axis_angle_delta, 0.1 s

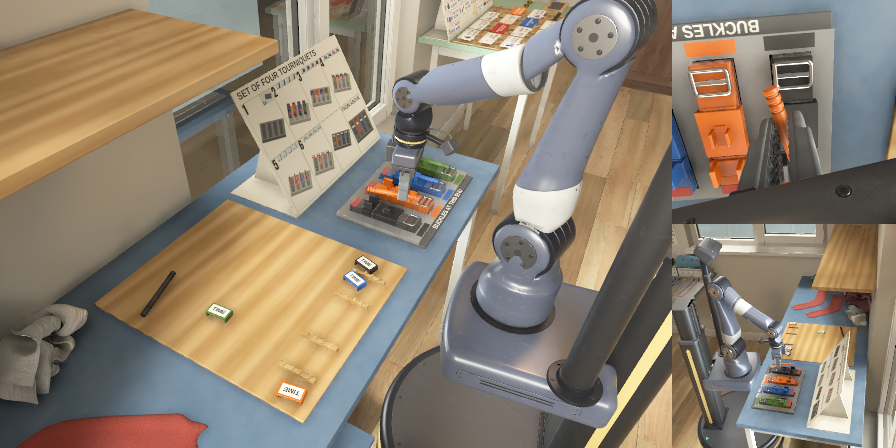R 322 -95 85, 0 2 -100, -7 100 2, 10. Base. Camera 138 769 698, 28 -73 -63, -93 -37 0

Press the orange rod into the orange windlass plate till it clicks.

position: -0.4 -4.4 0.0; rotation: -0.14 0.04 -0.99 9.0; gripper: 0.0
base: 0.0 0.0 0.0
